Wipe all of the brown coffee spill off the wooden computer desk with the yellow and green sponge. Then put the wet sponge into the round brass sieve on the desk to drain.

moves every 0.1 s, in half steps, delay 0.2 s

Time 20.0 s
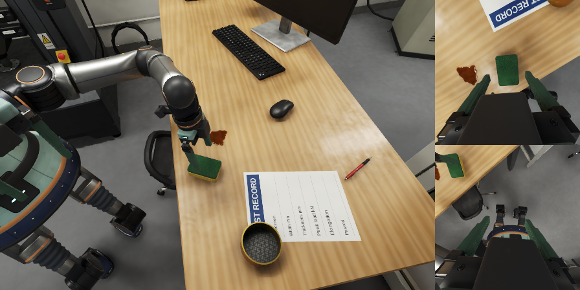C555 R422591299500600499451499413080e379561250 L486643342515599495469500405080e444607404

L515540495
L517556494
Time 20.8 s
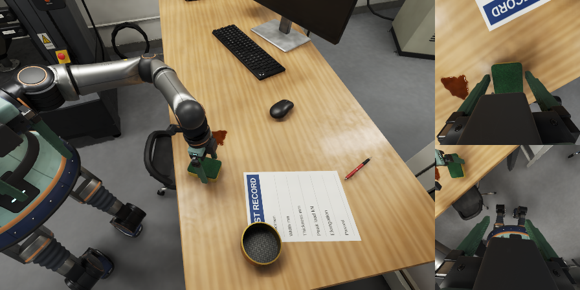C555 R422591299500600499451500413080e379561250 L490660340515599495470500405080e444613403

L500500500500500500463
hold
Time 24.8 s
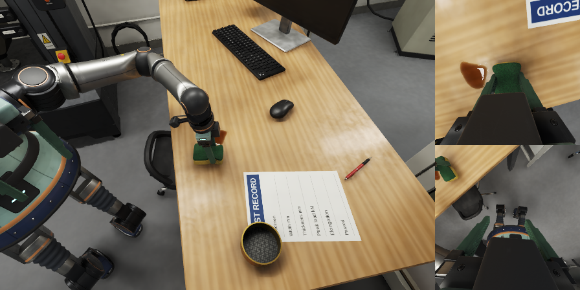C555 R422591299500600500451500413080e379561250 L492660355516599499496500400046e440613411

L500502500502500501490
hold
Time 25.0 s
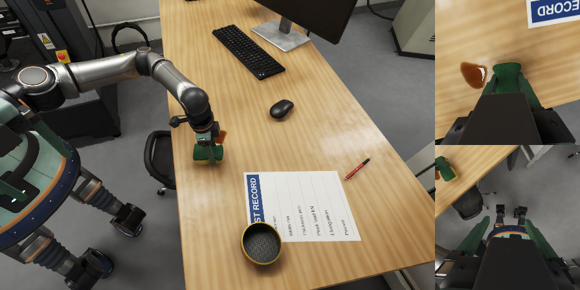C555 R422591299500600500451500413080e379561250 L492661355516599499496499400043e439613411

L500504500500500500507
hold
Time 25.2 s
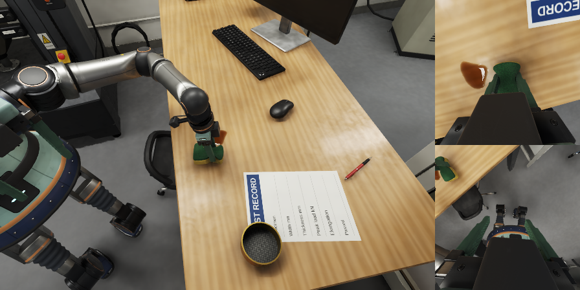C555 R421591299500600499451500413080e379561250 L492660355516599499496500400035e440613411

hold
L500502504
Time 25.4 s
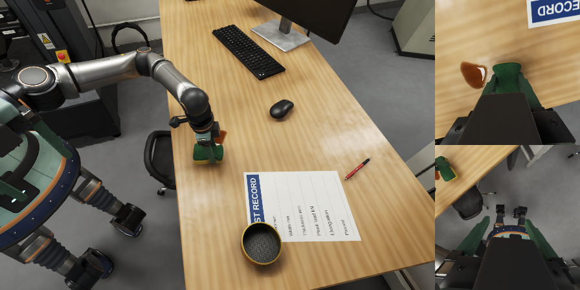C555 R422591299500600499451500413080e379561250 L492661355516599499496500400044e440613411

L505504521
L510504540501502503500
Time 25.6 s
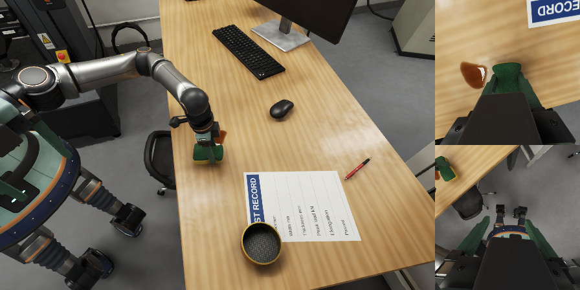C555 R422591299500600500451500413080e379561250 L492661355516599499496500400044e439613411

L509504555
L507504560
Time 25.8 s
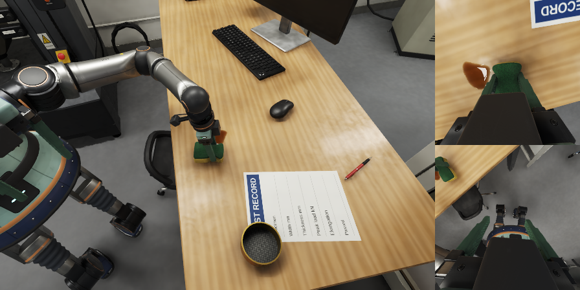C555 R421591299500600500451500413080e379561250 L493661358516599499495500400044e439613412

L504504562
L504504562
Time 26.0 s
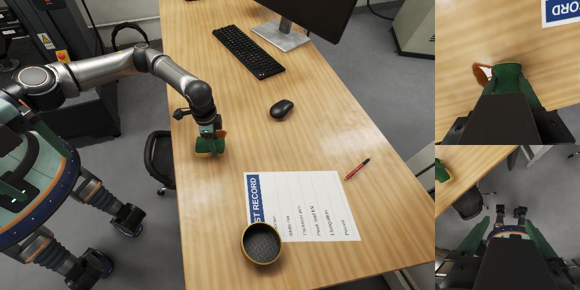C555 R422591299500600500451500413080e379561250 L494661364515599499495500400044e437612415

L504502562
L504502562
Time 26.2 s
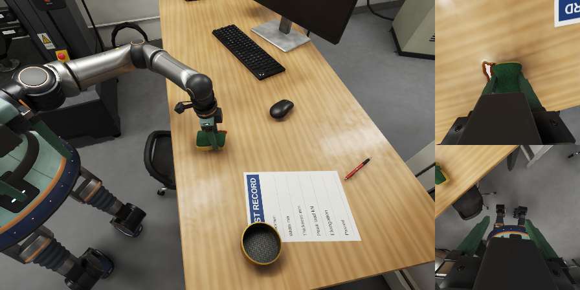C555 R421591299500600500451500413080e379561250 L494661370515599499495500400044e434611419

L507504560
L512504552
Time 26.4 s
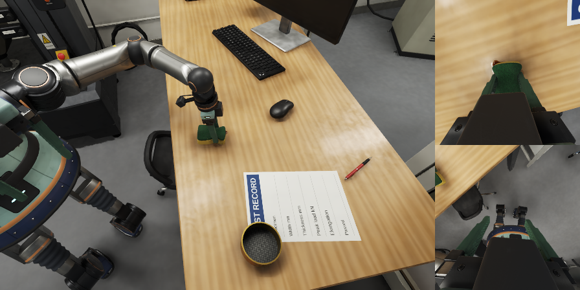C555 R422591299500600500451500413080e379561250 L495661376515599499495500400044e431610422

L518502515
L517502477
